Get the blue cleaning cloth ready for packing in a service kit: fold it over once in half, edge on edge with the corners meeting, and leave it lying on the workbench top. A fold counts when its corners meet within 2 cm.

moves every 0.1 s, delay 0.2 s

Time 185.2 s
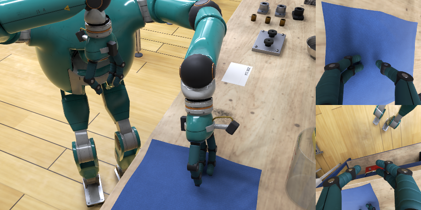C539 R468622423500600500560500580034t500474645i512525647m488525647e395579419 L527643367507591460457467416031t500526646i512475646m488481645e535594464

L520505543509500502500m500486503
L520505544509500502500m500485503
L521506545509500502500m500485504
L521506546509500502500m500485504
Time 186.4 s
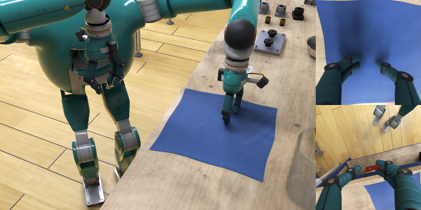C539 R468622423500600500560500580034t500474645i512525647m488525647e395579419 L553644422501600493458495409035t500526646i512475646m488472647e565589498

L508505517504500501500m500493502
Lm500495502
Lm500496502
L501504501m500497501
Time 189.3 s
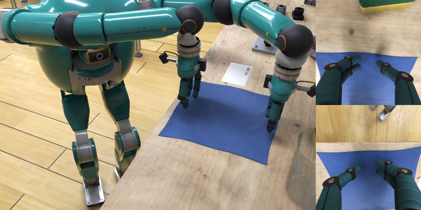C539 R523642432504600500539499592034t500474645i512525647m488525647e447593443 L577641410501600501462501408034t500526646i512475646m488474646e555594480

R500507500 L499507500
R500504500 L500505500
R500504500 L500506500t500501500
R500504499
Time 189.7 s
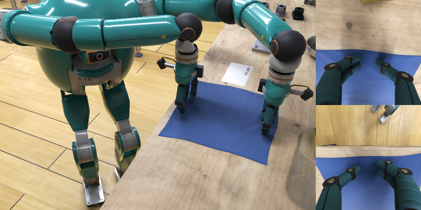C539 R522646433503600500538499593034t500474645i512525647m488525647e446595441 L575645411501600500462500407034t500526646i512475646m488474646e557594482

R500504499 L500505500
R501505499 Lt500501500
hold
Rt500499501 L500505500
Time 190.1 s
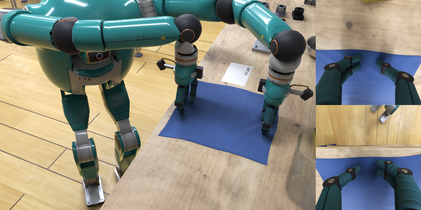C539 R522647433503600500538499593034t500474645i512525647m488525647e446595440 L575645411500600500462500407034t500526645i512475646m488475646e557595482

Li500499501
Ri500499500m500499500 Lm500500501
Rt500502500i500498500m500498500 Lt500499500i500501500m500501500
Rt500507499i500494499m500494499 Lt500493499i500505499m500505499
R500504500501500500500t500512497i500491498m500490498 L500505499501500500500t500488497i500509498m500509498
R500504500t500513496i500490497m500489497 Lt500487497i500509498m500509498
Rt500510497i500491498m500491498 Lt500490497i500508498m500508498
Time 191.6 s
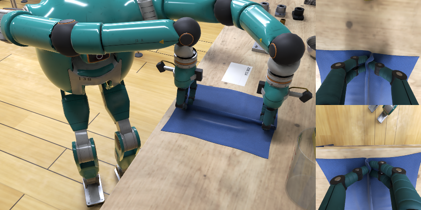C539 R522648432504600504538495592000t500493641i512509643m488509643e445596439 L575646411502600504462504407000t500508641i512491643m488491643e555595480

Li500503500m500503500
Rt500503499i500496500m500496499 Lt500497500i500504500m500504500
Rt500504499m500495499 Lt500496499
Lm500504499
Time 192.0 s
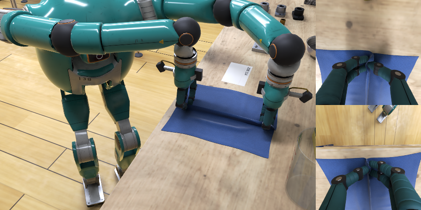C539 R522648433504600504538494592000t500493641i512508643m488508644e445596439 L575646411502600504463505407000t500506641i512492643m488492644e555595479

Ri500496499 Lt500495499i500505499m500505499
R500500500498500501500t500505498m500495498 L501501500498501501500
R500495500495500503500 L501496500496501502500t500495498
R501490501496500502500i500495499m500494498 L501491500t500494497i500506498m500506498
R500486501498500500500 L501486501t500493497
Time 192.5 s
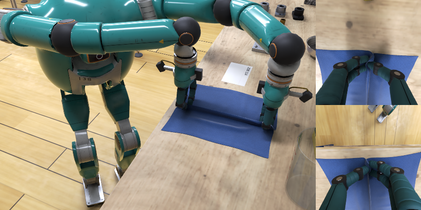C539 R522647433504600504538495592000t500494642i512508644m488508644e446596440 L575645411502600504462504407000t500506642i512493644m488492644e556595480

R499483500 L499483500
R500483500500500499500t500505498 L500483499
R500489501t500506498i500495498 L501489500
L501496500
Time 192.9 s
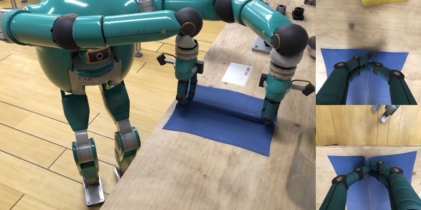C539 R522643432502600499538500592000t500494642i512507645m488507645e447593442 L575641411500600501462501408000t500506643i512493645m488493645e556593482

R500499500m500494498 Lm500506498
hold
Ri500494498 Li500507498
R500501500 L500501500
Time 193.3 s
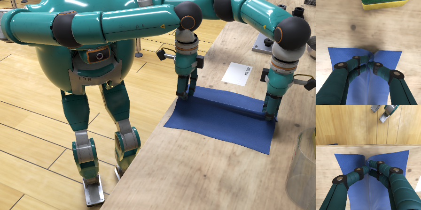C539 R522639432503600499538499592000t500494642i512507645m488507645e447591442 L575637411500600501462501408000t500506643i512493645m488493645e555592481

R500508500 L500507500
R500515499501500501500 L500514500
R500514499t500503499i500497499m500497499 L500514500t500496498i500503498m500503498
R500509500t500497501i500502500m500502500 L500509500t500502501i500498500m500498500
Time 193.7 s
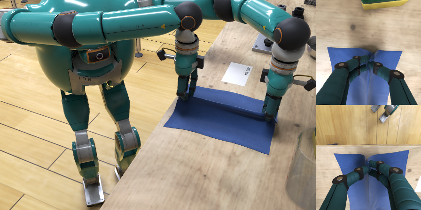C539 R522640433503600499538499592000t500494642i512507645m488507645e447592442 L575638411500600501462501408000t500507643i512494645m488493645e555592481

R500504502t500484502i500514501m500514501 L500504501t500515502i500486501m500486501
R501501503t500479503i500519501m500518501 L501501502t500521502i500481501m500481501
R502499505t500482502m500516501 L502499504i500483501m500483501
R502498506t500491501i500509501 L502498505t500509501i500491501m500491501
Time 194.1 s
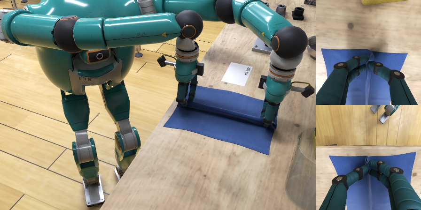C539 R522644433502600500538499592003t500490644i512510645m488510645e447595441 L575642411500600501462501408002t500510644i512491645m488490645e556594482

R501498505t500498500i500503500m500503500 L501498504
hold
hold
hold
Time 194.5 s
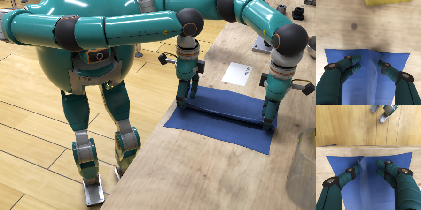C539 R522644435502600500538499592035t500473646i512525647m488525646e447594442 L576642412500600501462501408035t500527645i512475647m488475646e558593484

hold
hold
R501503500 L500503500
R502506501 L500506500
R502507501 L500508501
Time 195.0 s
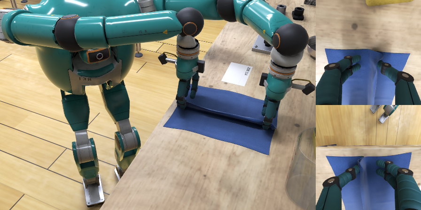C539 R522644435502600500538499592035t500474645i512525646m488525646e447594442 L576642413500600501462501408035t500527646i512475647m488474647e558593484

R501507500 L500508500
R500506500 L500506500
R499505500 L499505500500500499500
R499505500 L500506500
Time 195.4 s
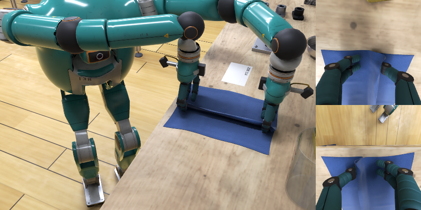C539 R523647435502600500538499592035t500474645i512525646m488525646e448596442 L576645413500600501462501408035t500527646i512475647m488474647e558594484

R500505500 L500505500500500500500
Ri500500501
Lm500501500
hold
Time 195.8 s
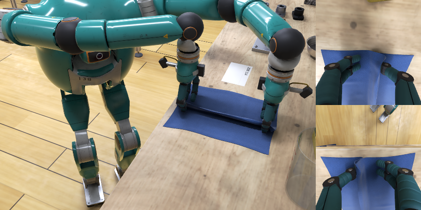C539 R523647435502600500538499592034t500474645i512525646m488525646e447596442 L576645413501600500462500408035t500526646i512475647m488475647e559594485

Lt500499500
hold
Rt500499501i500500501
Rt500501501i500498501m500498500 Lt500497500i500503500m500503500
Rt500503500i500498500 Lt500496499i500503499
Rt500509498i500494499m500494499 Lt500491497i500507498m500506498
R500505499t500514495i500490497m500490497 L501505499501500500500t500487495i500510497m500510497
R500504499501500500500t500513496i500490498m500490498 L501505499i500509498
Rt500509497i500492498m500492498 L501504499501500500500t500492498i500507499m500507499
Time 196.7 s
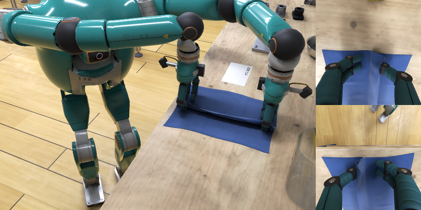C539 R523647435502600500538499592026t500478645i512522646m488522646e448596442 L576645413501600500462501408025t500520644i512479645m488478645e559595485

R500503499501500500500t500505499i500494499m500494499 Li500505500m500505500
R500503500501500500500t500504500i500495500 L500504499501500500500t500496500i500504500m500504500
R500503500502500499500t500503500i500496500m500496500 L500504500502500499500i500503500m500504500
R500504499502500499500t500503500i500496500m500496500 L500505499t500496500i500503500m500504500
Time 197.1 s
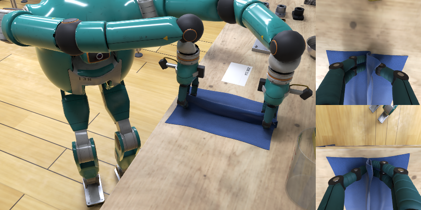C539 R523648435503600502538497592006t500490641i512513643m488513644e447597441 L576646413501600502462502407006t500511641i512488643m488487644e558595484

R500504498502500500500t500503500m500496500 L500505499502500499500i500503500
R501504499501500500500t500503500i500497501 Lt500497500i500504500m500503500
Rt500503500m500497500 Lt500497500m500503500
Rt500503499i500497500m500497499 Lt500497500i500503500m500503500
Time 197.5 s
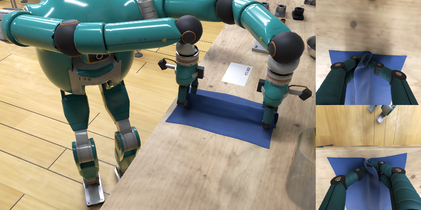C539 R523648435504600504538495592000t500493641i512509643m488509643e447597441 L576646413503600504462505407000t500507641i512491643m488491643e557595483

Rt500504499i500496500m500496499 Li500503500m500503500
Li500504500m500504500
Lt500497499
Rt500505499i500496499m500496499 Lt500496499i500504499
R501504499 L501504499500501501500i500505499m500504499
R501499499497500501500m500495499 L501500499498501502500
R501494500495500502500t500505498i500495499 L501494500496500502500m500505499
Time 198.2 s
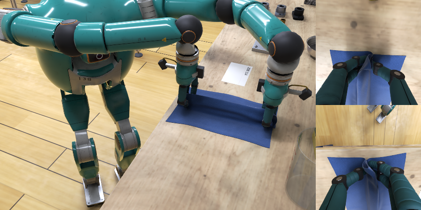C539 R523647435504600504538495592000t500494642i512508644m488508644e447597441 L576645413503600504462505408000t500506642i512493644m488492644e557595482

R500489501496500501500m500494498 L501489500497500502500t500495498
R499485501t500506497i500494498 L500484500t500494498i500505498
R499482500499500499500m500494498 L500483499m500505498
R500484500 L501485500i500506498
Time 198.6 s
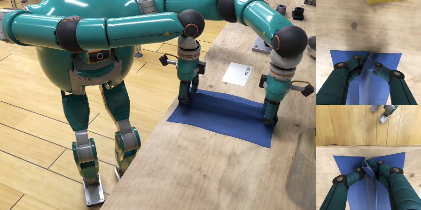C539 R523644435502600499538500592000t500494642i512507645m488507645e448595442 L576642413500600500461500408000t500506642i512493645m488493645e558594484

R500491500 L501491501t500494497m500506498
Ri500494498 Lt500493497
hold
hold
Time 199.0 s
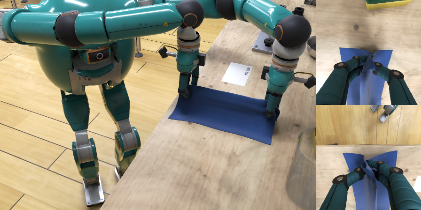C539 R523639435503600499538500592000t500494643i512507645m488507645e448592444 L576637413499600500461500408000t500506643i512493645m488493645e557592483

Li500507497m500507497
L500500500
R497493494496500500500 L498493493496500501500
R493484486491500501500 L495483484491500502500
R491474482487500502500 L493474480487500503500
R491468481485500503500 L492468480485499504500
R493463485485500503500 L495463483485499505500
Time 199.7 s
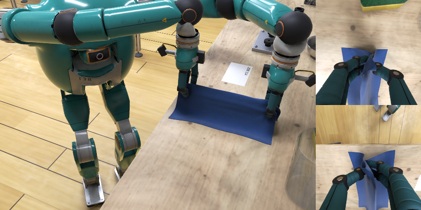C539 R522636432502600492538506592000t500494643i512507645m488507645e447590443 L575634409498600494461494408000t500505643i512493645m488493645e556591483

R495462489487500503500 L497462488487500504500
R500479502489501503500e508485520 L502479500488500504500
R506505517490501504500 L507504516490500504500
R511524526491500503500 L512523526492500503500
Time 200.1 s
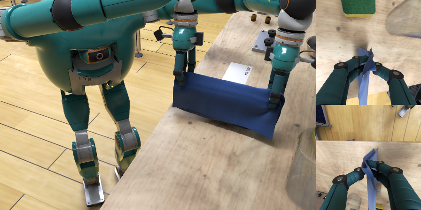C539 R518620425498596472537527589000t500494643i512507645m488507645e447581449 L572618402491596474463473411000t500505643i512493645m488493645e556586484

R511531527492500502500 L512531528493500503500
R509532527494500501500 L510533528495500503500
R510532528496500500500 L510532529497500503500
R511530530 L512529530
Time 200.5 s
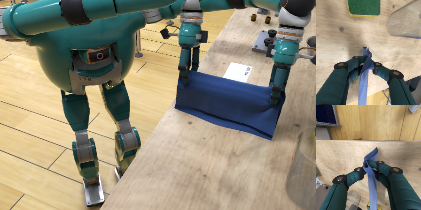C539 R522627433493591459537540584000t500494643i512507645m488507645e451582454 L576625410487591462465460416000t500506643i512493645m488493645e568591503

R511526530499500499500 L512526530500501501500
R509521526 L510523526
R507518520 L507519520
R504512511 L504513512
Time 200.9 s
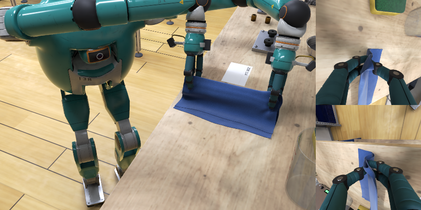C539 R527639445494589455537544582000t500494643i512507645m488507645e457588460 L580637422484590459465456417000t500506643i512493645m488493645e574595518

L502506505
L501502501
R500501501
hold
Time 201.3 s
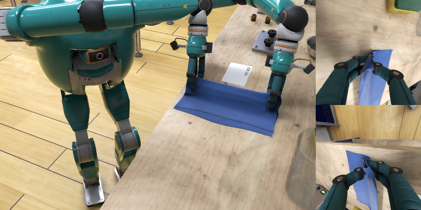C539 R529644451494589455537544582000t500494643i512507645m488507645e459591463 L583642428484590459465456417000t500506643i512493645m488493645e575596524

R501500503t500505498i500496498m500496498 L501500503t500495498i500505498m500505498
R502498506t500499501i500501500m500501500 L503499506500500501500t500501500i500501500m500501500
R504497512t500489502i500510501m500510501 L505497511t500511502i500491501m500491501
R506497517t500492503i500505502m500505502 L507497516t500508502i500495501m500495501
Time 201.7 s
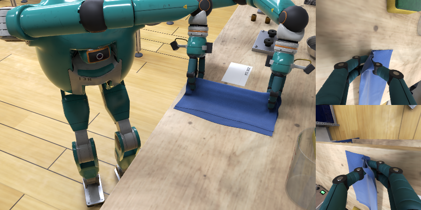C539 R529644451494589455537544582000t500494643i512507645m488507645e459591463 L583642428484590460465456417000t500506643i512493645m488493645e575596524

R508495523500500499500t500486502i500512502m500512501 L508496523t500514502i500487501m500487501
R510493529500500498500t500496501i500504501m500504501 L510493529t500504501i500496501m500496501
R509488527500499497500t500491500i500509500m500509500 L509488527501500500500t500509501i500491501m500491501
R506483521500498495500t500499500i500502500m500502500e500487511 L506483521503500500500t500502500i500498500m500498500
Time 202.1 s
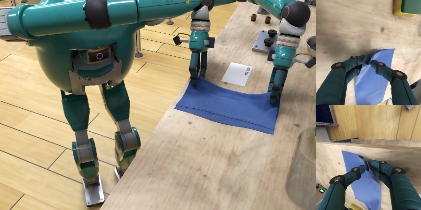C539 R532642458495589455537543582012t500485645i512514646m488514647e462592470 L586641435483590459465456417011t500515645i512487646m488487646e575595530

R501475516502499495500t500491500i500509500m500509500e493479502 L501475515504500499500t500509500i500491500m500491500
R495468514504499495500t500499500i500502500m500502500 L496468514505500498500t500501500i500499500m500499500
R491465514505499496500t500491500i500508500m500508500 L491465514506500498500t500508500i500491500m500491500
R487467512505499498500t500499500i500501500m500501500 L487467512506500498500t500501500i500498500m500499500
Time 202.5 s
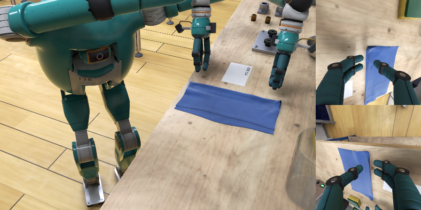C539 R535635468500590456538541583025t500478646i512521647m488521647e462587476 L589633445484591462465459416025t500522646i512480647m488480647e574593536

R487474509505500499500t500492500i500507500m500507500 L487474508505500498500t500508500i500492500m500492500
R490483506504500499500t500495500 L490482506504500498500
R494492503i500505500m500505500 L494491503i500495500
R498497501501500500500 L498497501501500500500
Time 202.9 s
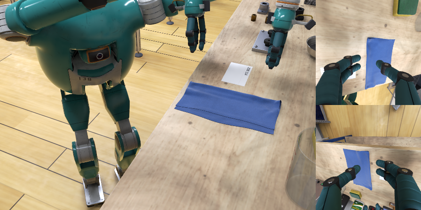C539 R531622473505592462539534586036t500473646i512526647m488526647e457578472 L585620450487594468464466413035t500527646i512474647m488474647e574591535

hold
hold
R489499494503502500500 L499501495502500499500t500498500i500502500m500502500
R478498487506503500500 L497501489504500498500t500496499i500503499m500503499e499495484
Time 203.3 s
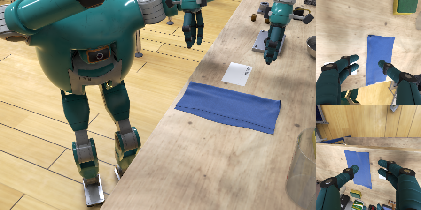C539 R529619474506593464539531587045t500468646i512531647m488531647e456576470 L583617451488595471464469412046t500532646i512469647m488469647e574590535

R469496479508505500500e477493456 L495502483506500498500t500496500i500504500m500504500e499495475
R465496477509505500500e473494455 L495503480507500498500t500497499m500503499
R462495476509506501500e469497455 L495508477508500497500t500494499i500505499m500506499
R460496475509506501500e468501457 L494509475508500496500t500495500i500505500m500505500
